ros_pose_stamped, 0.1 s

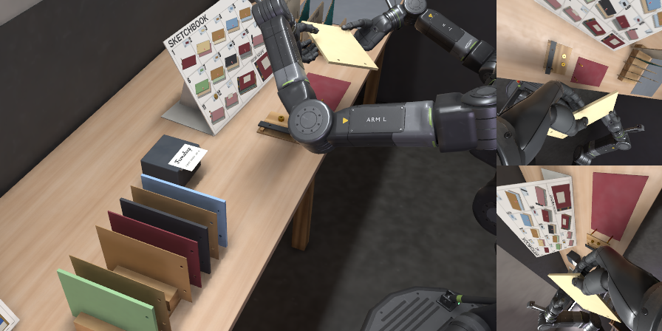R 601 -56 244, 14 93 34, 30 29 -91, 1, tips 16 39 124, 22 56 126, 4 54 125, -12 51 122, -28 52 109. L 571 109 294, -3 -98 -20, -22 -18 96, 23, tips 15 -28 124, 21 -66 125, 4 -66 125, -12 -66 121, -28 -68 109. Base. Camera -339 1087 1016, 58 -48 -66, -64 -77 0
right_pose: {position: {x: 0.6013, y: -0.0559, z: 0.2444}, orientation: {x: -0.572, y: -0.029, z: -0.168, w: 0.802}}
right_gripper: {position: 0.0011}
right_thumb: {thumb_x: 0.0155, thumb_y: 0.0390, thumb_z: 0.1243}
right_index: {index_x: 0.0218, index_y: 0.0560, index_z: 0.1255}
right_middle: {middle_x: 0.0043, middle_y: 0.0542, middle_z: 0.1248}
right_ring: {ring_x: -0.0125, ring_y: 0.0513, ring_z: 0.1215}
right_little: {little_x: -0.0280, little_y: 0.0524, little_z: 0.1092}
left_pose: {position: {x: 0.5712, y: 0.1085, z: 0.2937}, orientation: {x: 0.767, y: -0.097, z: 0.059, w: 0.631}}
left_gripper: {position: 0.0228}
left_thumb: {thumb_x: 0.0150, thumb_y: -0.0280, thumb_z: 0.1241}
left_index: {index_x: 0.0212, index_y: -0.0657, index_z: 0.1255}
left_middle: {middle_x: 0.0041, middle_y: -0.0659, middle_z: 0.1249}
left_ring: {ring_x: -0.0123, ring_y: -0.0658, ring_z: 0.1213}
left_little: {little_x: -0.0280, little_y: -0.0676, little_z: 0.1092}
base: {forward: 0.0000, left: 0.0000, turn_left: 0.000}

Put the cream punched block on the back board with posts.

right_pose: {position: {x: 0.6108, y: -0.0768, z: 0.2219}, orientation: {x: -0.584, y: 0.008, z: -0.197, w: 0.787}}
right_gripper: {position: 0.0000}
right_thumb: {thumb_x: 0.0190, thumb_y: 0.0705, thumb_z: 0.1086}
right_index: {index_x: 0.0199, index_y: 0.0390, index_z: 0.1183}
right_middle: {middle_x: 0.0050, middle_y: 0.0467, middle_z: 0.1212}
right_ring: {ring_x: -0.0117, ring_y: 0.0451, ring_z: 0.1194}
right_little: {little_x: -0.0279, little_y: 0.0524, little_z: 0.1092}
left_pose: {position: {x: 0.5705, y: 0.1213, z: 0.2934}, orientation: {x: 0.769, y: -0.102, z: 0.058, w: 0.629}}
left_gripper: {position: 0.0246}
left_thumb: {thumb_x: 0.0152, thumb_y: -0.0277, thumb_z: 0.1241}
left_index: {index_x: 0.0212, index_y: -0.0669, index_z: 0.1254}
left_middle: {middle_x: 0.0041, middle_y: -0.0669, middle_z: 0.1254}
left_ring: {ring_x: -0.0123, ring_y: -0.0668, ring_z: 0.1213}
left_little: {little_x: -0.0280, little_y: -0.0688, little_z: 0.1092}
base: {forward: 0.0001, left: -0.0002, turn_left: 0.000}
